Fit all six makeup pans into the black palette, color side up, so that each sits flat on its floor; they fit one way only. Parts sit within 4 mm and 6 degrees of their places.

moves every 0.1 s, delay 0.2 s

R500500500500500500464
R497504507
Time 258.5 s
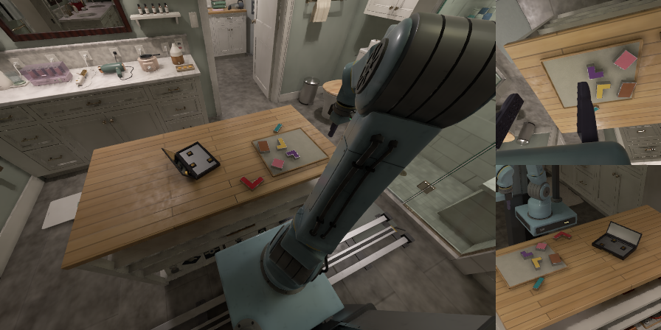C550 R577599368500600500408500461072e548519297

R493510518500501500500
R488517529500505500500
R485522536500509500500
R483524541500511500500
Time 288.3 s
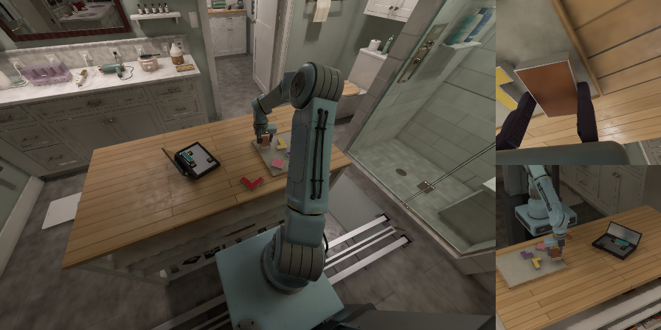C550 R515645409500600500401500485052e540547348

R487500498500501500500
R473499495500504500500
R460498492500509500500
R454498491500515500500e473499500
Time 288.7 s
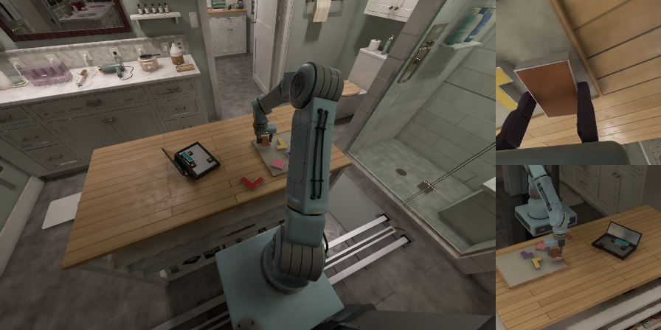C550 R514645409500600500401500485052e539547348

R449498491500519500500e469500500
R448497491500522500500e466501499
R448497490500523500500
R449497490500524500500
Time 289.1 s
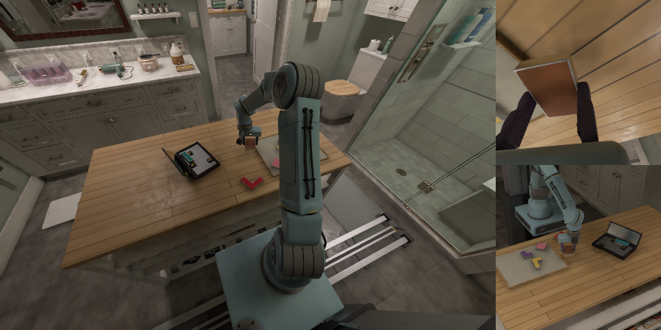C550 R497645406500600500400500502052e528546348

R449498490500525500500
R448499490500525500500
R449500491500523500500
R450501491500521500500
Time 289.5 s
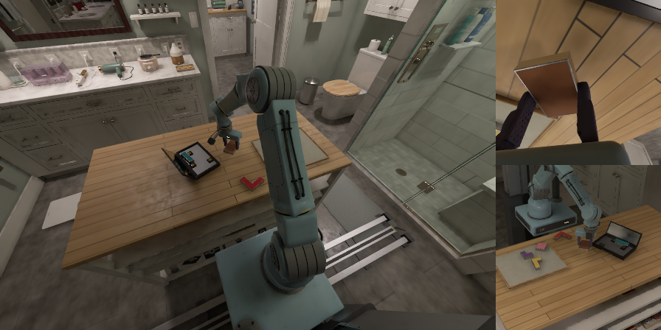C550 R474643401500600500407500537052e512547346

R452503491500518500500
R456503492500515500500
R466505494500509500500e480513500
R476506496500504501500
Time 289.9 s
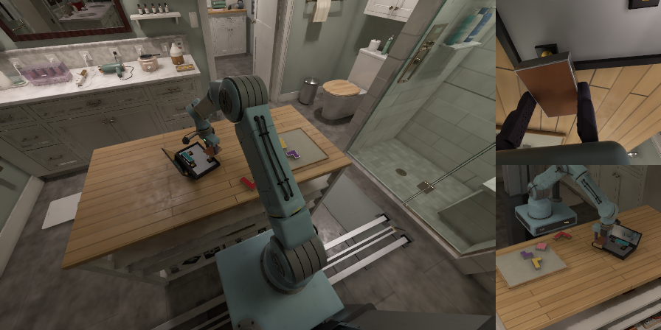C550 R449644397500600500427500568052e496552344

R487505498
R494502499500500500500
hold
hold
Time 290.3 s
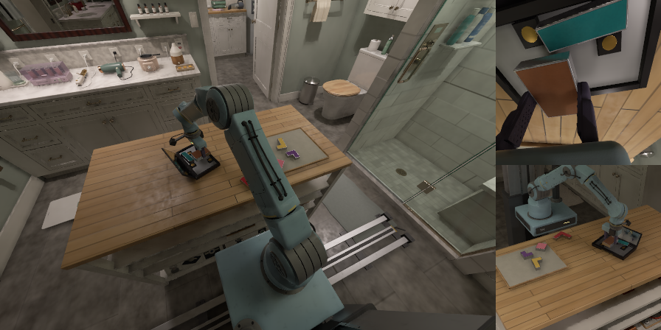C550 R438646394500600500433500574052e489556344

hold
R500501500
R500502500
R500504500
R500506499
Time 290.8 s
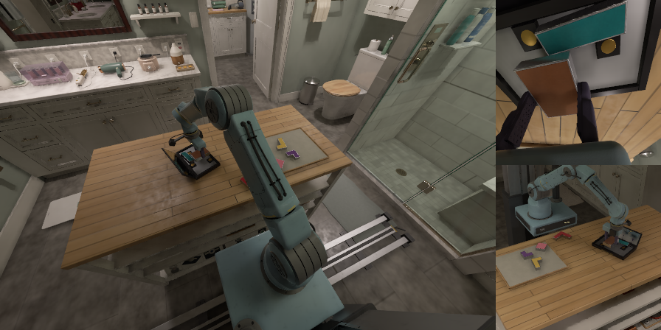C550 R437646395500600500433500574052e488556344

R499507499
R499508499
R499510499
R499510499
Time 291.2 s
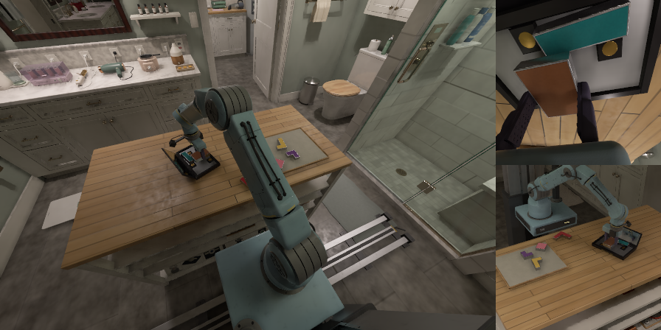C550 R437648394500600500433500574052e488557345

R499509499
R499508498
hold
hold
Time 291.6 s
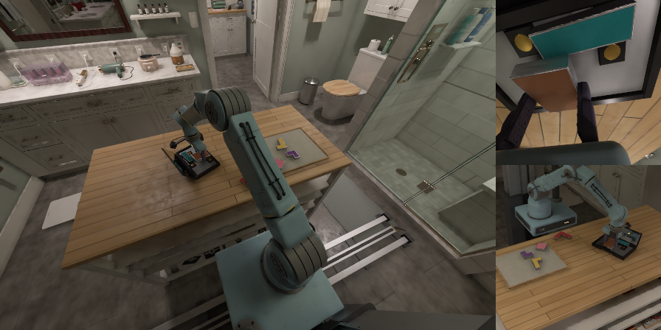C550 R437650395500600499433501574052e487558345

R499506499
R499503499
R499501499
R500499499
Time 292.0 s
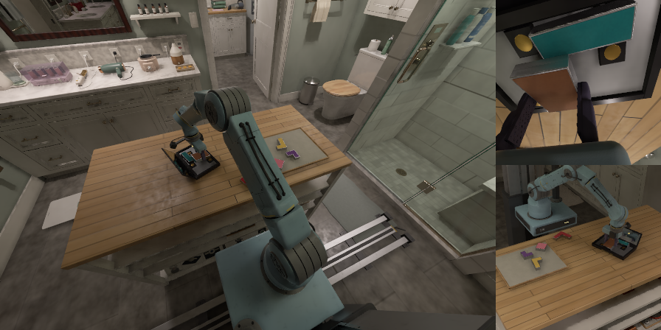C550 R437650394500600500433501574052e487558345

R500498499
R500498500
hold
R500499500
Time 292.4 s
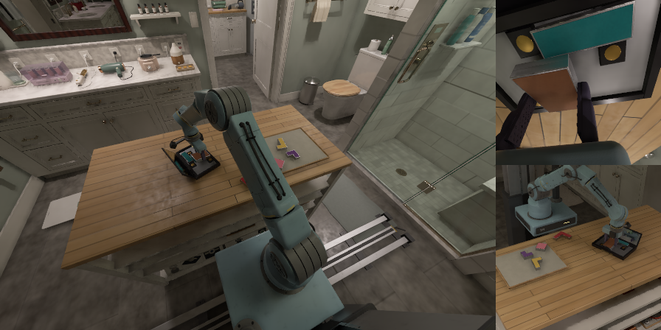C550 R437650394500600500433500574052e488558345

hold
hold
R501496500503500497500
R501491500505500494500
R501489500507500492500
